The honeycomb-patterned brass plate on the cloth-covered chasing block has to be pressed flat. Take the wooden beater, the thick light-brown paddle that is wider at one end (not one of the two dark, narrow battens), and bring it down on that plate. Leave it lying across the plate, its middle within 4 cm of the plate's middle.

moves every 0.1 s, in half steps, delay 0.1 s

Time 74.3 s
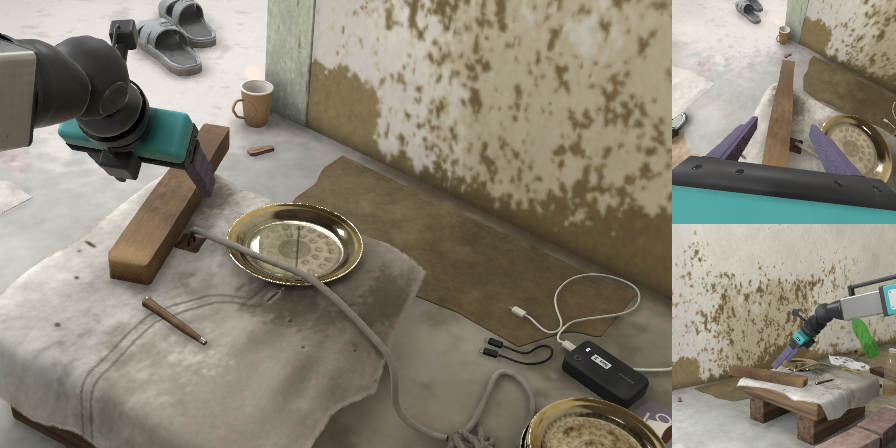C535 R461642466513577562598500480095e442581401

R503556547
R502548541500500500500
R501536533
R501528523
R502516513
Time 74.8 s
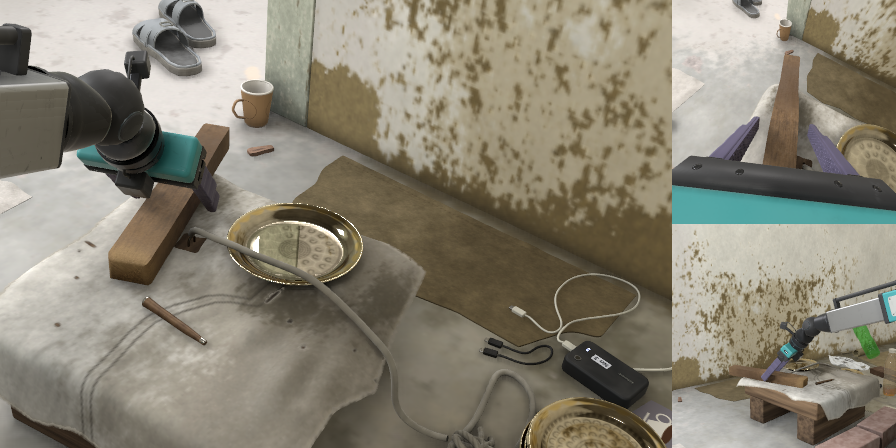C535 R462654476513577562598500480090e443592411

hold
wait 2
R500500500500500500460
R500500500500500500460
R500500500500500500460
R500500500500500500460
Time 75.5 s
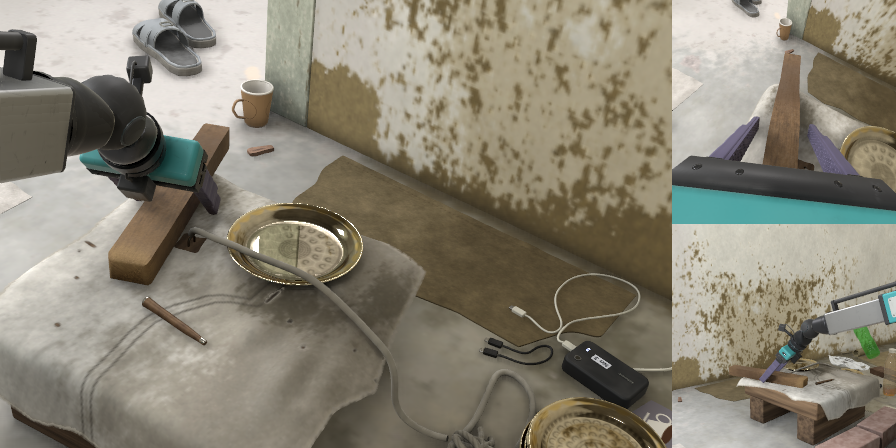C535 R462655477513577562598500480071e443592412

R500500500500500500460
R500500500500500500460
R500500500500500500460
R500500500500500500460
R500500500500500500490
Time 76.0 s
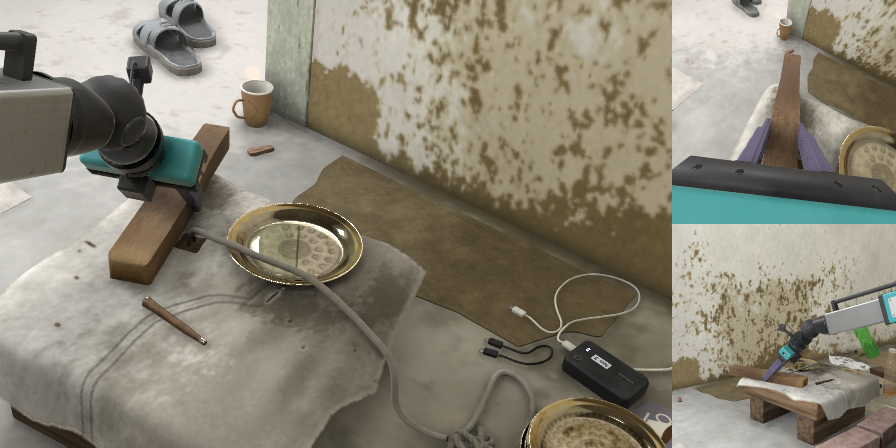C535 R462655477513577562598500480045e443592412

R500500500500500500490
R500488498500500500490
R503468496
R513442495
R523422486500504500500
R540420475502506500500
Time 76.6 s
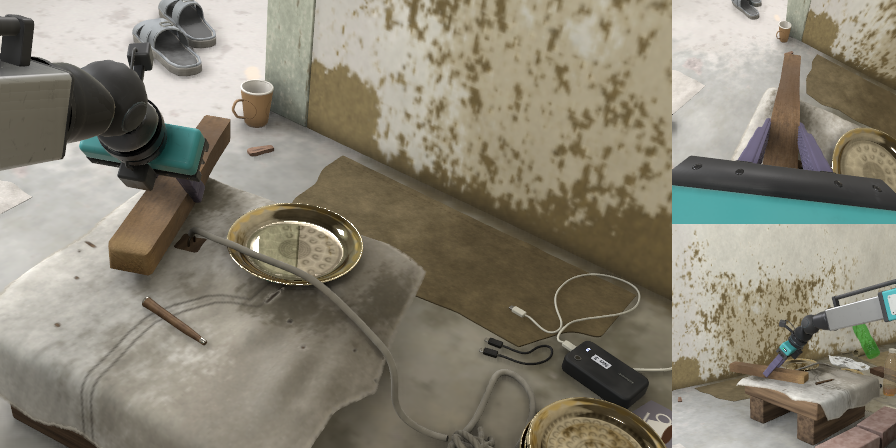C535 R464647475513577562598500480045e445583410

R558432465502508498500
R574454456500512498500
R586474450500514500500
R588492447500512500500
R588500447502512500500
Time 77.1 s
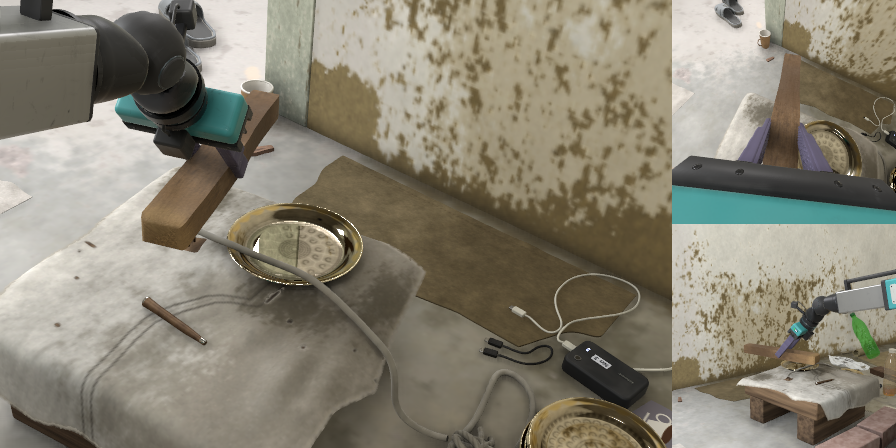C535 R481635465519577561596500471045e457574400

R582512449500512498500
R572526456500508498500
R555536468500506500500
R535538481
R516528491
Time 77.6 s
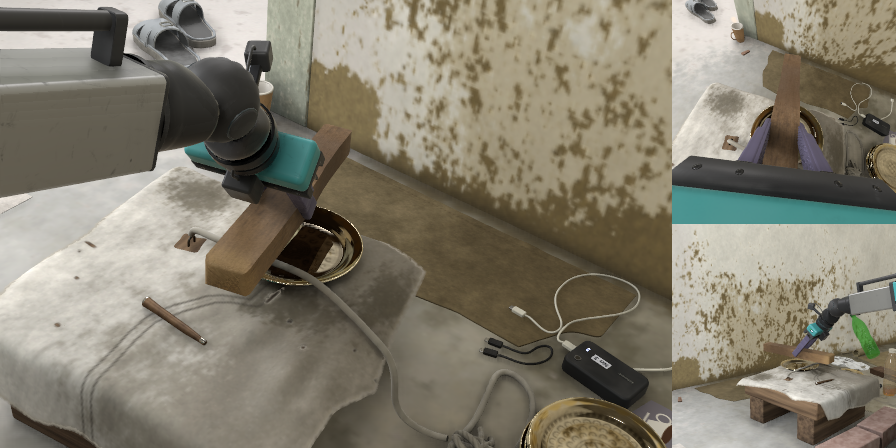C535 R500641453523577559593500463045e469581393

R505514495
hold
hold
hold
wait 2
R500496500
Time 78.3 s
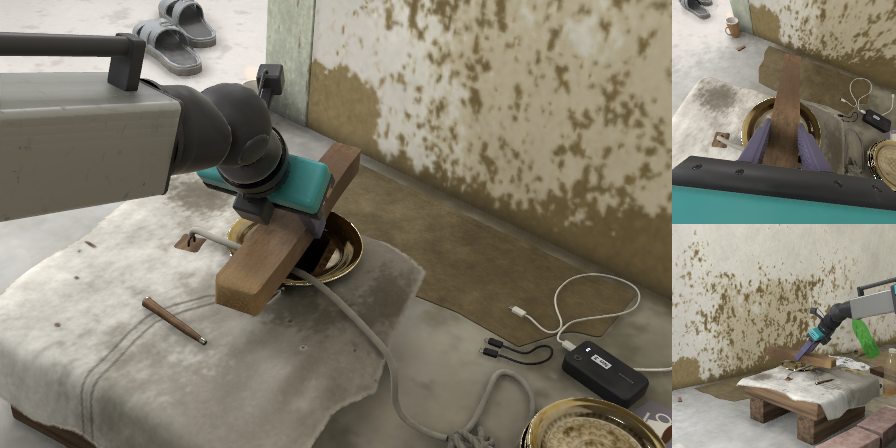C535 R501644453523577559593500463045e470583393

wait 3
R500498500
R500504500
R500508500
R500510500
R500508498
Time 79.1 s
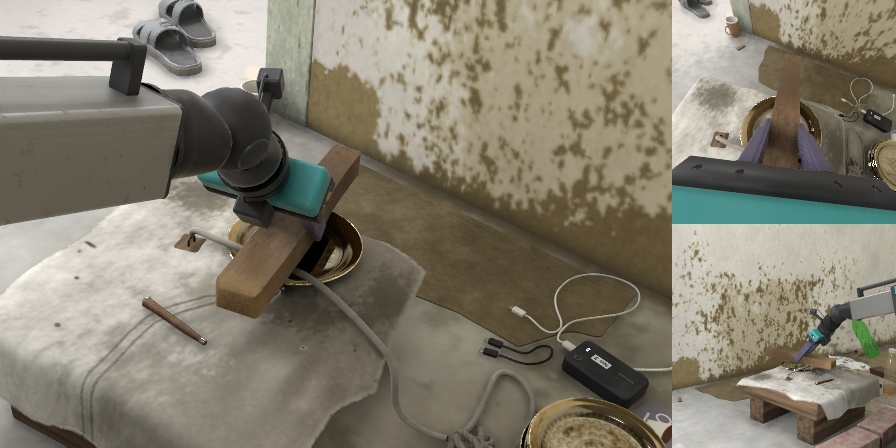C535 R501646453523577559593500463045e470584393

R498510498
R498510500
R500510500
R500510500
R500512498
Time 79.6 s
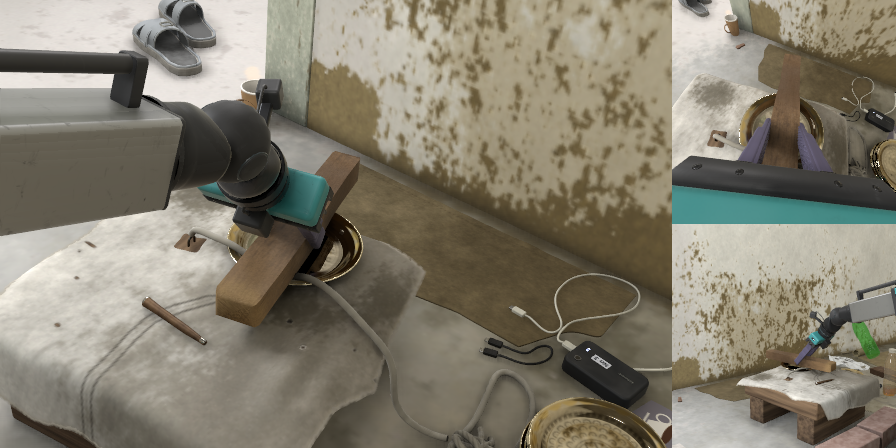C535 R501648453523577560593500463045e470586393

R500498500500500500500
R500498500
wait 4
R500500500500500500535
hold
hold
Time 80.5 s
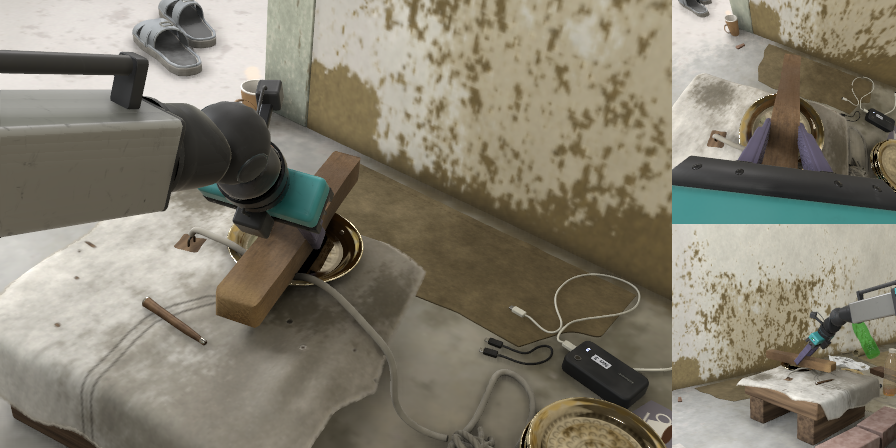C535 R501648453524577560593500463045e470587393

hold
hold
hold
hold
R497486495
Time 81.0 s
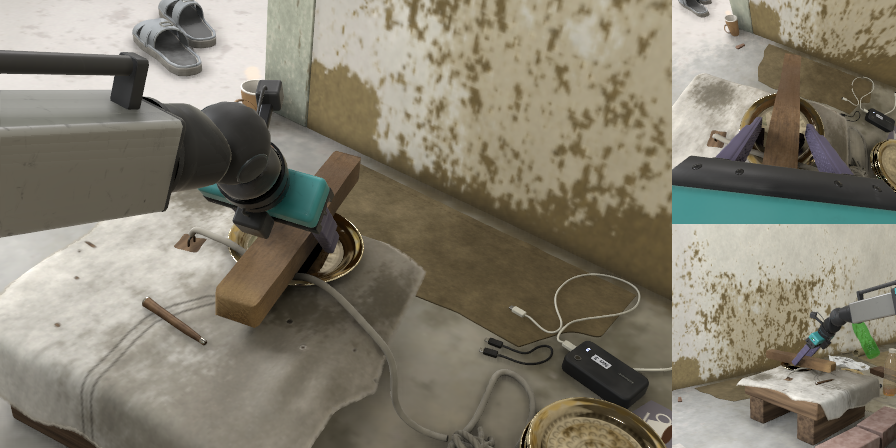C535 R501648453523577560593500463080e470587392

R496468489
R493446482
R491432476
R488424469
R485426464
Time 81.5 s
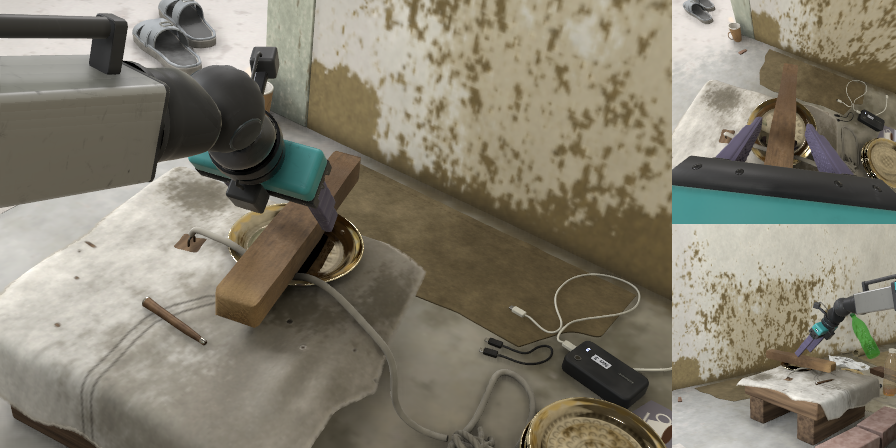C535 R499634447524577560593500463080e467574387

R486434469
R489446473
R493468482
hold
hold
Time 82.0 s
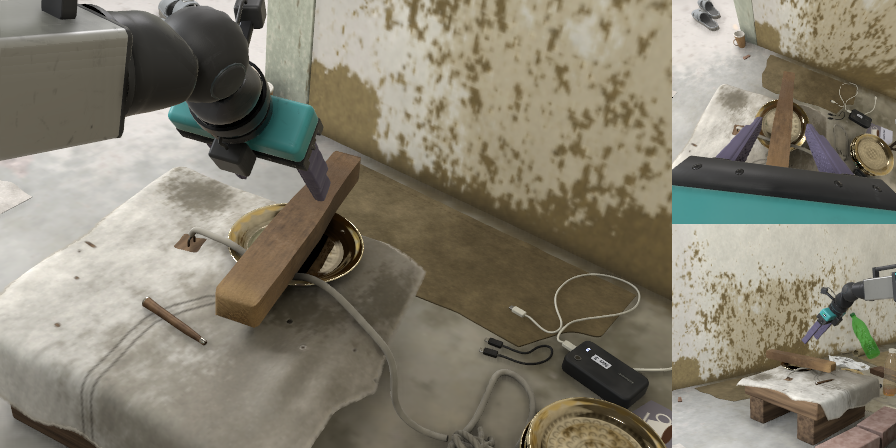C535 R497622442524577560593500463080e464564381

hold
R500500500
hold
hold
hold
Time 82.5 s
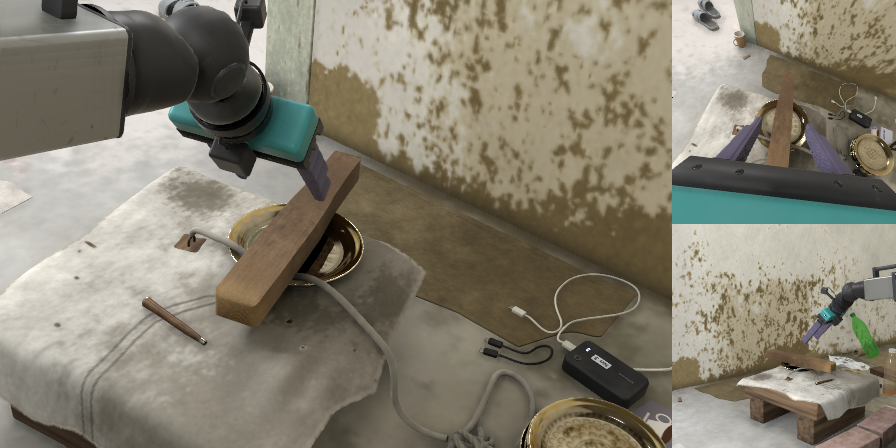C535 R497622442523577560593500463080e464564381

hold
hold
